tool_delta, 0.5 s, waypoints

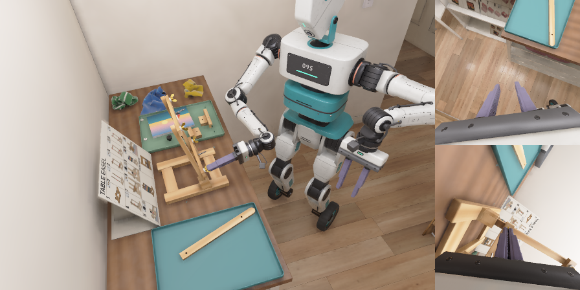R -109 918 833, -93 22 -30, -7 -90 -43, 3. L 359 834 629, -18 97 -18, -70 0 72, 42. Base. Camera 1042, -6 69 72, 100 9 0

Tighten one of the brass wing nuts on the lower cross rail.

R500500499499499542502 L500500500 B500500500
